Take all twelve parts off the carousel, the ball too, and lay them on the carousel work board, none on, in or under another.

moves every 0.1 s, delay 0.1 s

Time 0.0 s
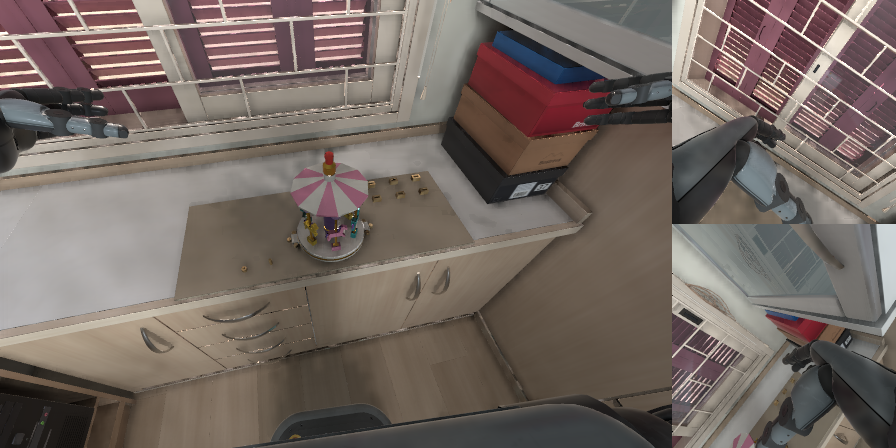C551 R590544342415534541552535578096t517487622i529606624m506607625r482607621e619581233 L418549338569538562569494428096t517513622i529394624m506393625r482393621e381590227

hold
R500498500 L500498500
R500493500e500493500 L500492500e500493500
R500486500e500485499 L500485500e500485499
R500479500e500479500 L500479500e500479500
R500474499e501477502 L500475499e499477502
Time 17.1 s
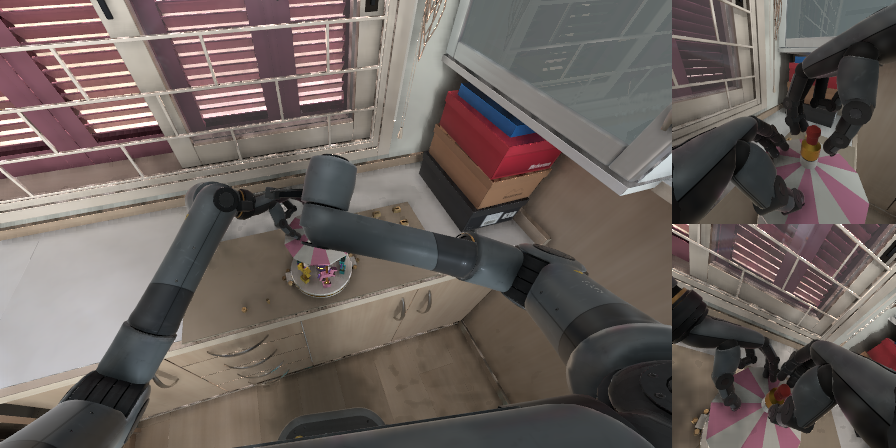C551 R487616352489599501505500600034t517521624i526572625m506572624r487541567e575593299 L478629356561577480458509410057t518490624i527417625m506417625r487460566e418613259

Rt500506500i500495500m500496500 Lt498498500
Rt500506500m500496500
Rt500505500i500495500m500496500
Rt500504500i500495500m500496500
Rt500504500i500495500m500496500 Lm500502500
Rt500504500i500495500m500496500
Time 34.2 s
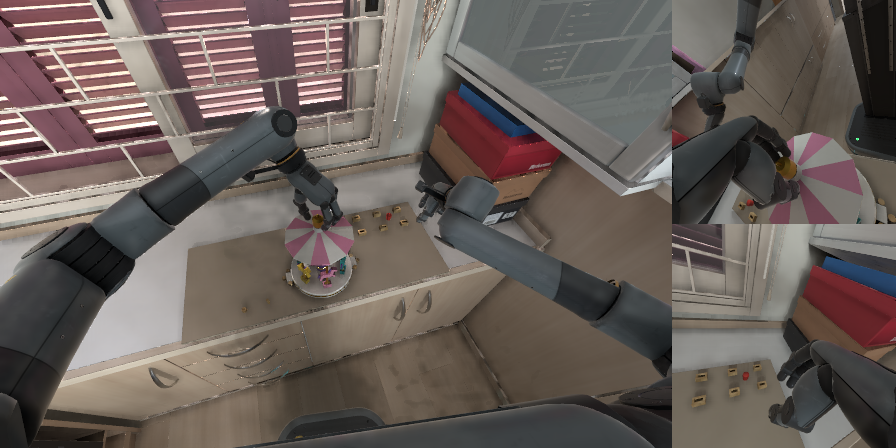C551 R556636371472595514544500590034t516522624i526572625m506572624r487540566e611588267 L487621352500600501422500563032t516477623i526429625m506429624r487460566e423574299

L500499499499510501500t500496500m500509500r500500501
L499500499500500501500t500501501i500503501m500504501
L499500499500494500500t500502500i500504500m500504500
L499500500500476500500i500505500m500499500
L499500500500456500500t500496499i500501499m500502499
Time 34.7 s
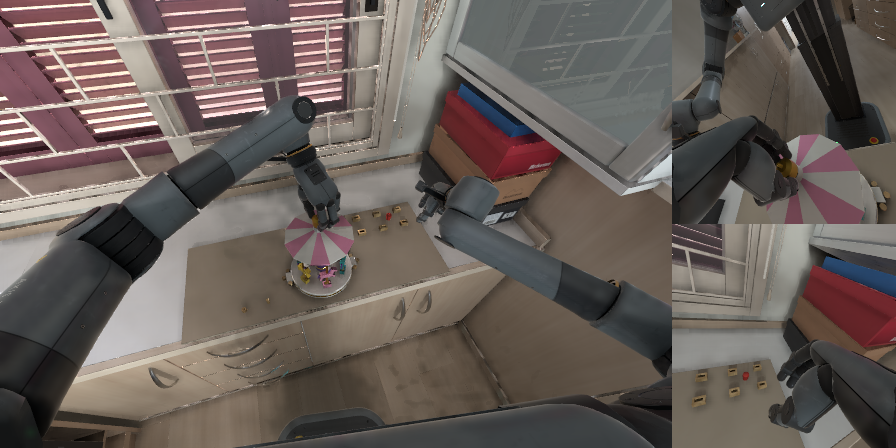C551 R556636371472595514544500590034t516522624i526572625m506572624r487540566e611588267 L487621352500600500432500573024t517475624i525434625m506435625r487460567e425573300

L498499499500447500500t501492499i500502499m500503499r500500498
L498499499500445500500t501488497i500505498m500505498r500500497
L499500499501445500500t501489498m500506498
L500500499501444499500i500506499m500508498r500500497
L500500499501444499500m500508497r500500497
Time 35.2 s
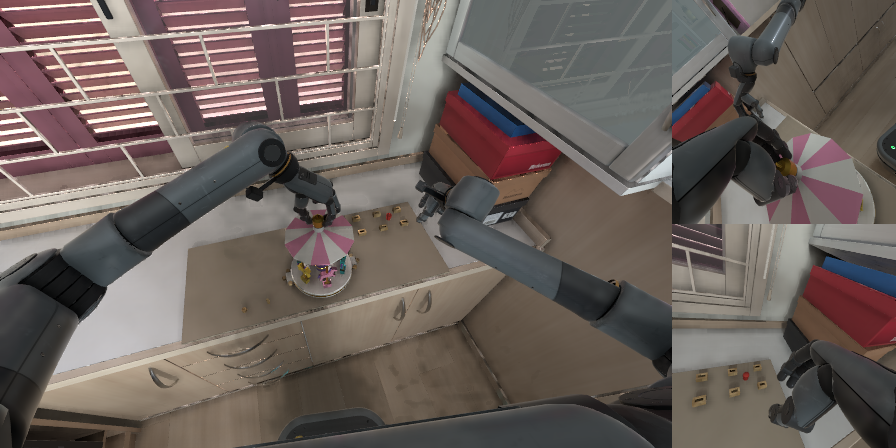C551 R556636371472595514544500590034t516522624i526572625m506572624r487540566e611587267 L487621352499600500402499478021t517471623i525435624m506434625r487460564e402584283

L500500499501445499500r500500497
L500501499501446500500r500500497
L500500500500445500500r500500497
L500500500500445500500
L501500499501444500500r500499498
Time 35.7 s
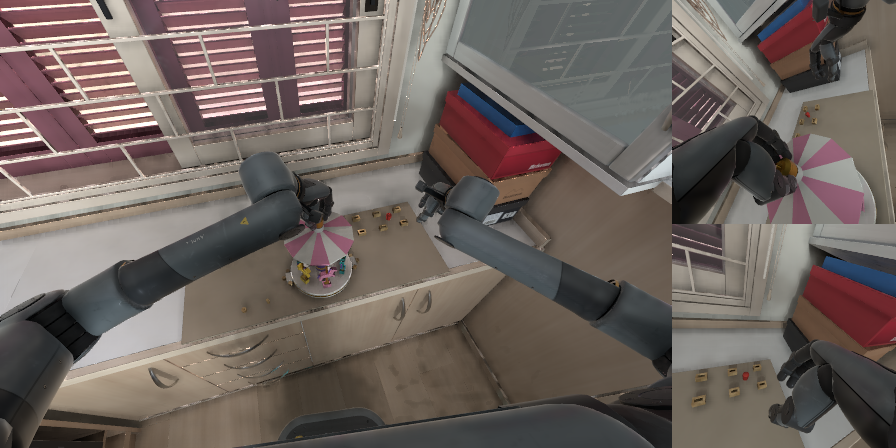C551 R556636371472595514544500590034t516522624i526572625m506572624r487540566e611587267 L488621352500600499459500409020t516471623i525435625m506435625r487460560e405593278

L501501500501444501500
L501501500500448501500t501493498i500504499m500506498
L500501499500468501500t500498500i500501500m500502500
L500501499500494501500t500501500i500499500m500499500r500501501
L500501499500522501500i500498500m500499500
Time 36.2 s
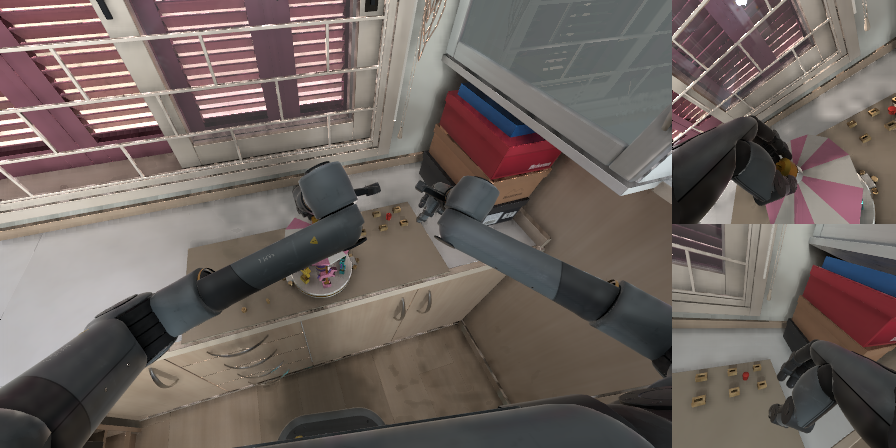C551 R556636371472595514544500590034t516522624i526572625m506572624r487540566e611588267 L487621352501600500545500411021t516472623i525435625m506435625r487459558e426601281

L499501499500544501500t500502500i500498500m500498500e459490492
L498500499500554500500t500502500i500497500m500498500
L499499499500556500500t500506500i501494500m500494500r500500501
L499499500500556500500r500500504
L499499501500555499500r500500506
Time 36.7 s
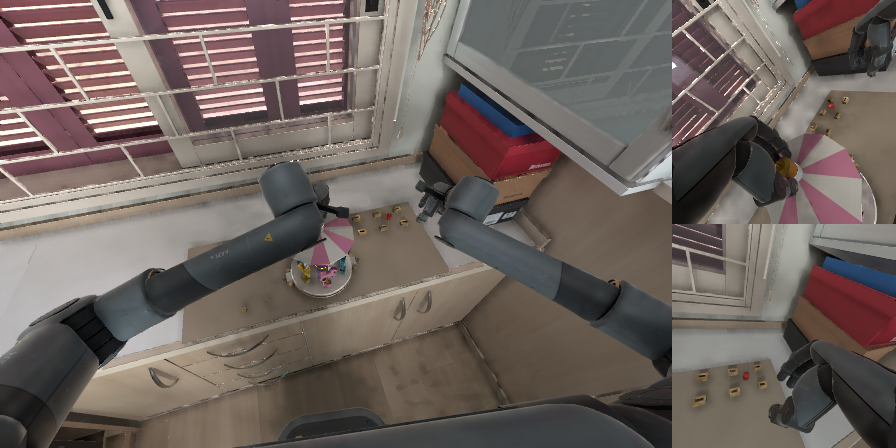C551 R556636371472595514544500590034t516522624i526572625m506572624r487540566e611588267 L488621352499600500472500404028t516475623i526431625m506431625r487460559e409595278

L499499501500555499500r500500506
L499499501500555499500
L499498501499555499500r500500502
L500498502499556499500
L501498502499556499500
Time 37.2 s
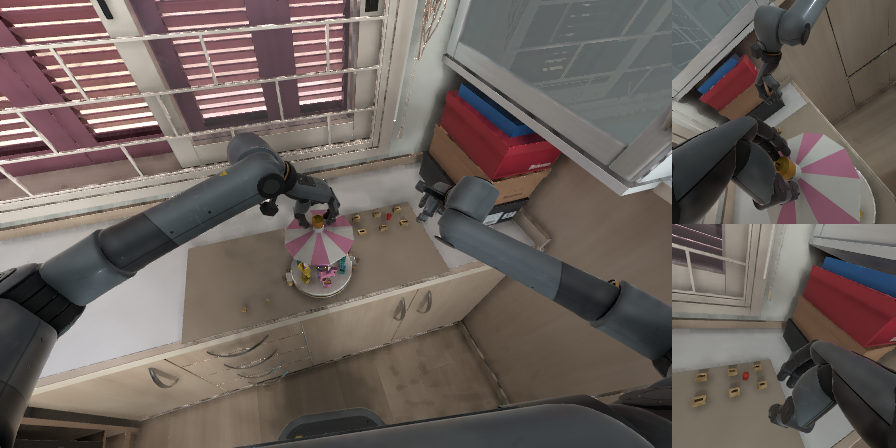C551 R556636371472595514544500590034t516522624i526572625m506572624r487540566e611588267 L487622352499600500401499485036t516479623i526427625m506427625r487460566e405579287

L502498501500556500500t501497500i500503500m500503500
L501498500500556500500i500502500m500502500
L501498500499552500500t501493499i500504499m500504499r500500498
L501498500499532500500t500496500i500504500m500504500r500500501
Lt500497500i500505500m500505500r500500501
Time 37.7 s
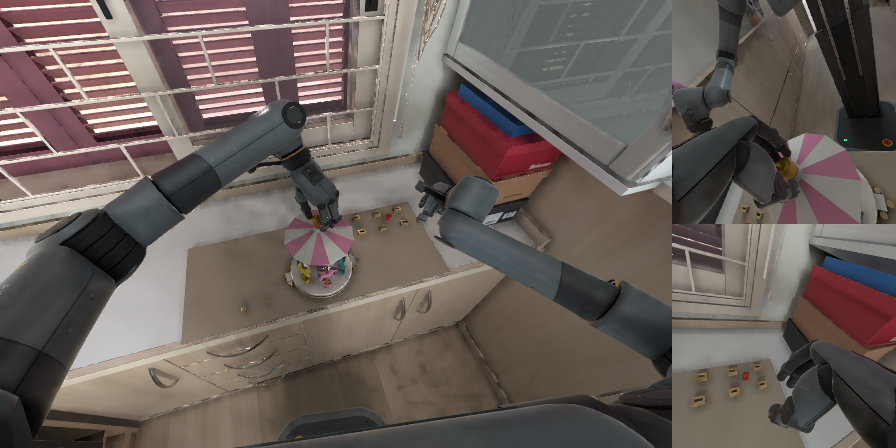C551 R556636371472595514544500590034t516522624i526572625m506572624r487540566e611588267 L487621352501600500432500573028t517475623i526430624m506430624r487460565e425572300

L499500499500500501500t500498500m500505500
L499499499500495501500t500497500i500505500m500505500
L499500499500476500500t500499500i500501500m500501500
L499500500500456500500t501495499i500503499m500501499r500500498
L498500499500446500500t501490497i500504498m500503498r500500497
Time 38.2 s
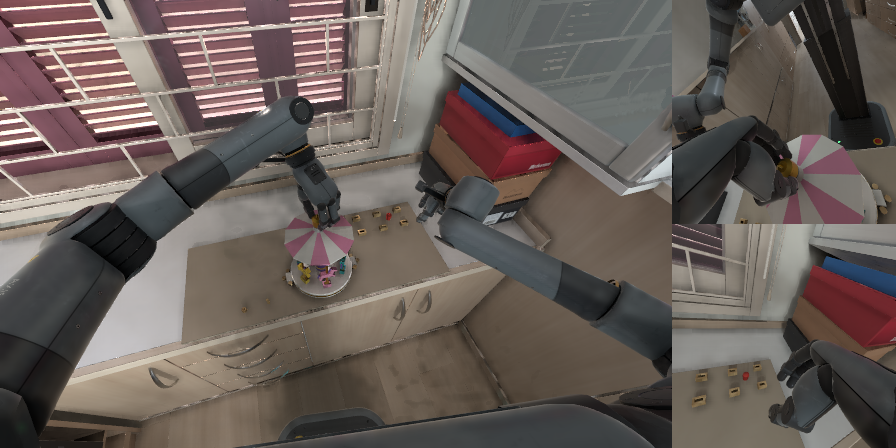C551 R556636371472595514544500590034t516522624i526572625m506572624r487540566e611587267 L487621352499600500418499557023t516474624i525434625m506435625r487460567e416575295

L499500498500445499500t501489497i500505498m500504498
L500499499501445499500t501490498i499506499m500506499r500500497
L501499499501444499500m500506498r500500497
L502500499501446499500r500500497
L501500499501447499500t502491498r500500497
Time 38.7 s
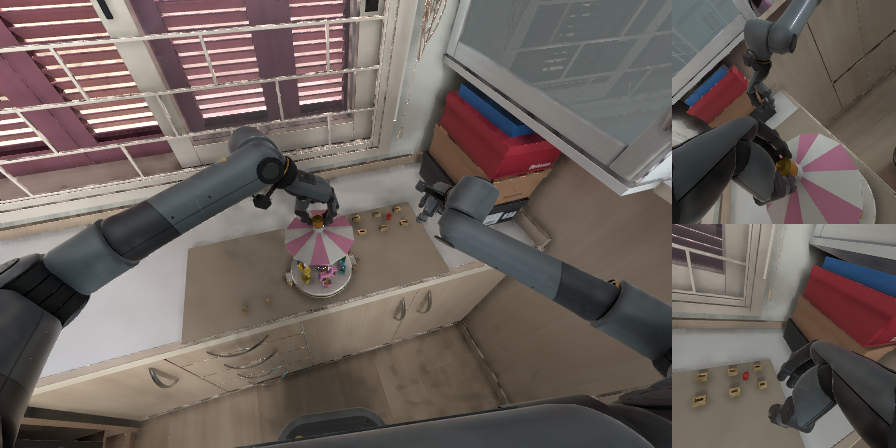C551 R556636371472595514544500590034t516522624i526572625m506572624r487540566e611587267 L487621352499600500405499468020t516471623i525435625m506436624r487460563e401581284

L501500499500447499500r500500497
L501500499500446500500
L501500499501445500500r500499498
L501500499501445501500
L501500499500444501500
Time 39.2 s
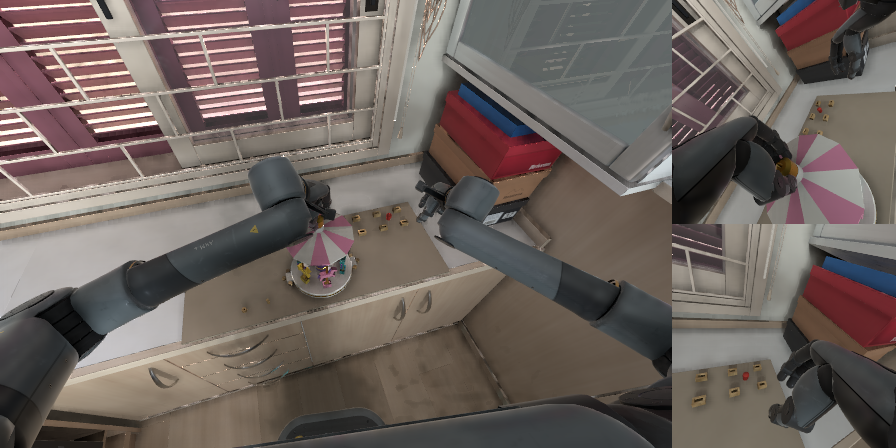C551 R556636371472595514544500590034t516522624i526572625m506572624r487540566e611587267 L488621352501600500487500401020t516471623i525435625m506436624r487459558e411595280

L501500500500447501500r500499499e547512513
L501500499501466501500
L500500499501486501500
L500500499
hold
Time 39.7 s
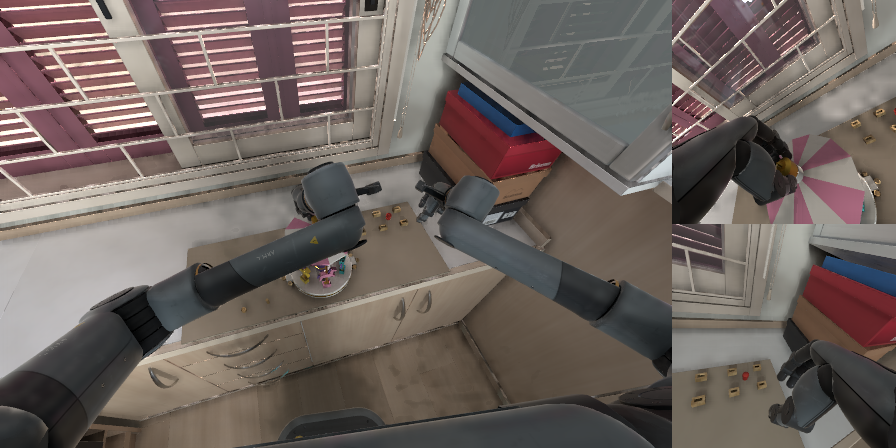C551 R556636371472595514544500590034t516522624i526572625m506572624r487540566e611587267 L488621352500600501547501412020t517471623i525435625m506436624r487458557e425599283

Lt502492499i500505499m500504499r500499499
L500500499499501501500t501497499i500502499m500501499r500499500
L500499500500504500500t500501500i500499500m500499500r500501500
L499500500500522500500t500502500i500499500m500499500r500501501
L499500499500543500500t500502500i500498500m500498500
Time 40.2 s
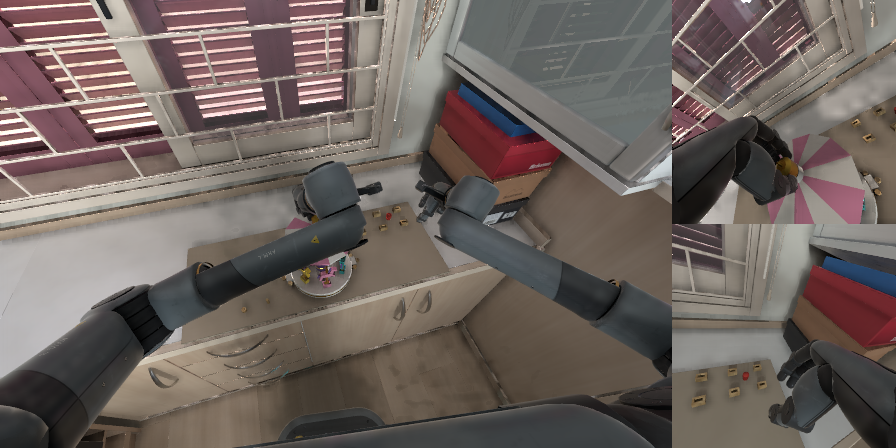C551 R556636371472595514544500590034t516522624i526572625m506572624r487540566e611587267 L488621352500600501541501409022t517473623i525434625m506435624r487458557e421598283

L499499499500553500500t500502500i500498500m500498500e454484489
L499499500500556500500t500505500i501494500m500495500r500500501
L500499500499556499500t500505500i501494500m500494500r500501504
L500499500499555499500i500496500r500501505
L499499501500553499500t500502500r500501506
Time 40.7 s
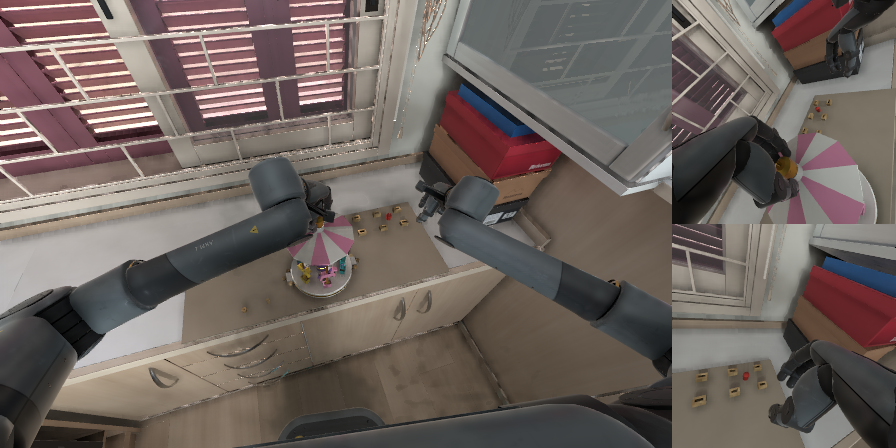C551 R556636371472595514544500590034t516522624i526572625m506572624r487540566e611587267 L488621351499600500454499411032t517477623i526428625m506429624r487459559e404590279

L499499502500552499500r500501505
L499499501499553499500r500500504
L500498501499554499500t500501500
L501498501499556499500r500500501
L501498501499556499500t500499500i500503500m500501500
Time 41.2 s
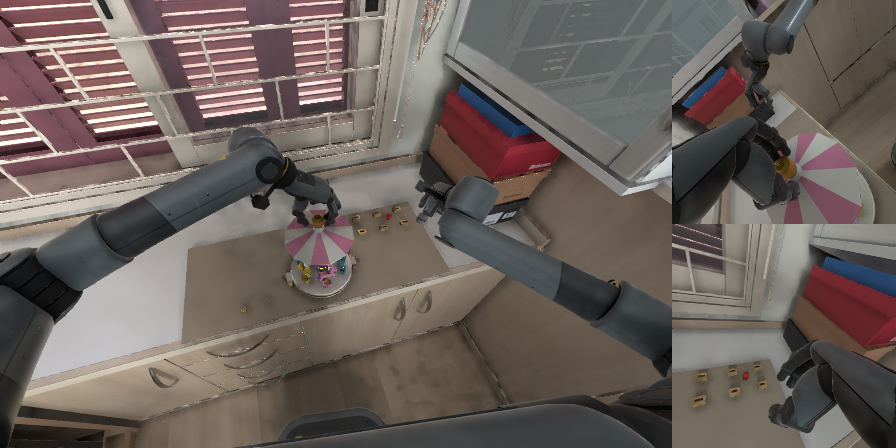C551 R556636371472595514544500590034t516522624i526572625m506572624r487540566e611588267 L487621352499600500400499490036t517479623i526426625m506427624r487460566e403577287

L501499501499557500500i500502500
L502499500499554500500t500494499i500504499m500502499r500500499
L502499499499536500500t500497500i500504499m500503500r500500501
Lt500493500i500505500m500508500
L499499499500501501500t500493501m500509501r500500501
